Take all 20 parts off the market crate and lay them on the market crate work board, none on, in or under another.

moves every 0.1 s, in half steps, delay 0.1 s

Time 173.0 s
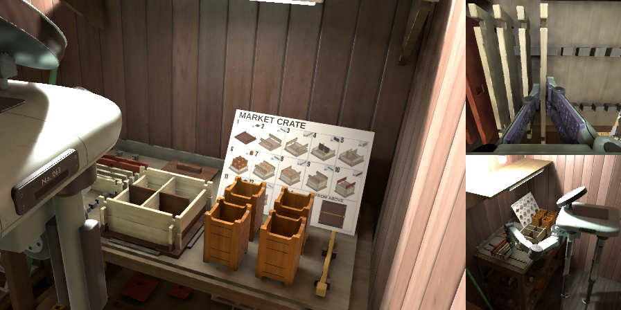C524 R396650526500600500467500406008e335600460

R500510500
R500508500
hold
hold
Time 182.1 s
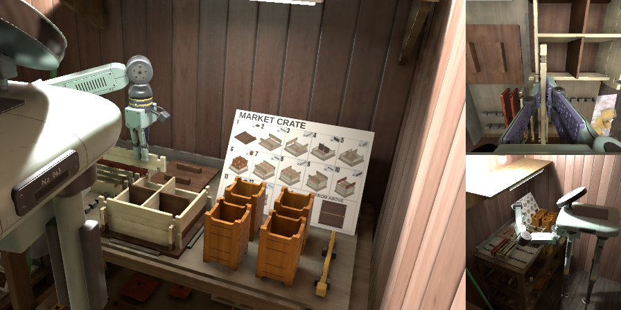C524 R438623515500600500466500406008e359589485

R396506508e434502432
R399514504e440498424
R407524501e446510431
R419536501e455512440
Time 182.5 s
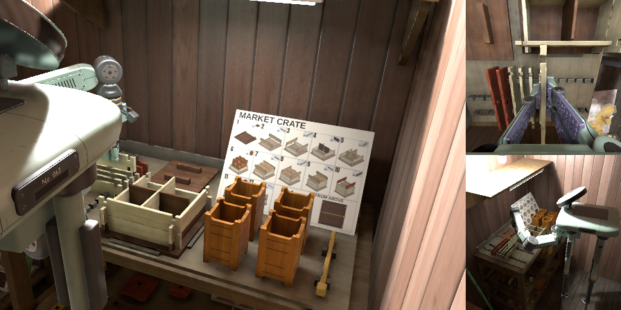C524 R416625516500600500466500406008e345589470

R439550501e464504447
R458560499e472510460
R476562499
R490558499
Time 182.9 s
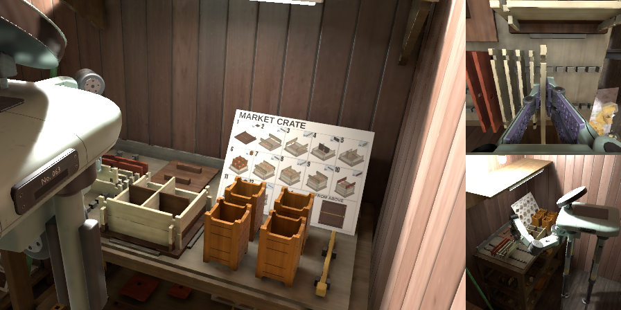C524 R404638516500600499466499406008e336594459

R498544500
R500532500
R500520500
R500512498
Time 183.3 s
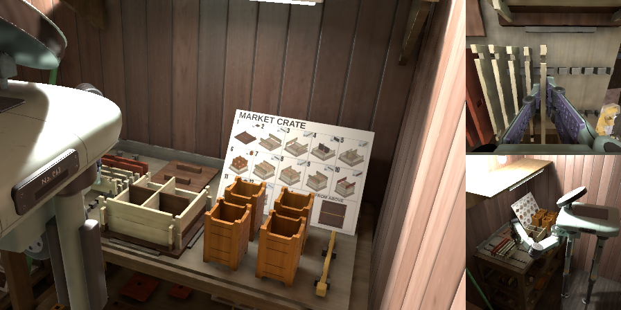C524 R404645516500600499466499406008e335597459

hold
hold
R500500500
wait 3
R502502502
R502504502
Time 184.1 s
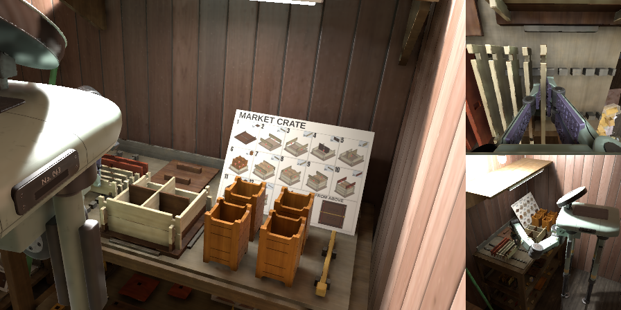C524 R404646516500600499466499406008e335598459

R500508500
R500508500
R500510500
R500510500
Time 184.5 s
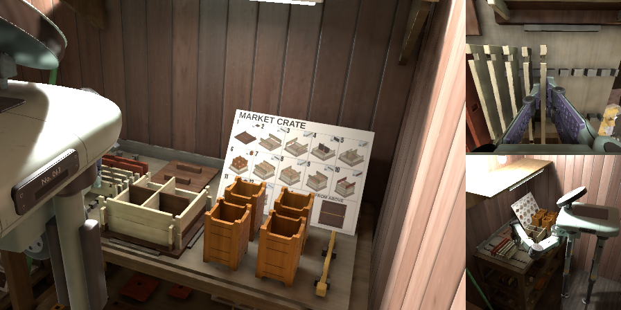C524 R404648516500600499466499406008e335599459

R500512500
R500512500
R502512500
R500508500
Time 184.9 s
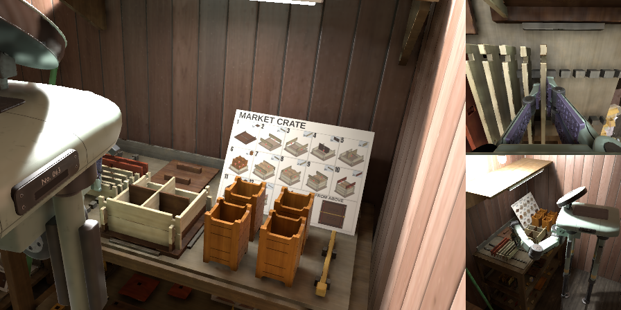C524 R404650516500600499466499406008e335600459

R500504500
R500502502
hold
hold
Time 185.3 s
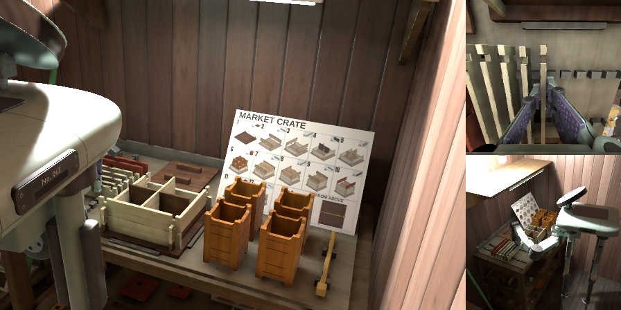C524 R404651516500600499466499406008e335600459

R500500500502500500514
R500500500502500500509
hold
hold
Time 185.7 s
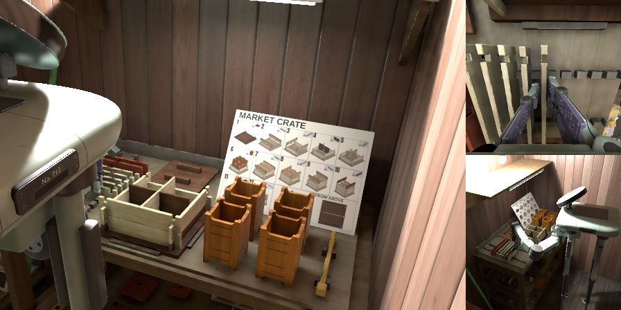C524 R404651516500600500466500406017e334600459

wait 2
R500494500
R500486500
R500474500
R504464498500500500504
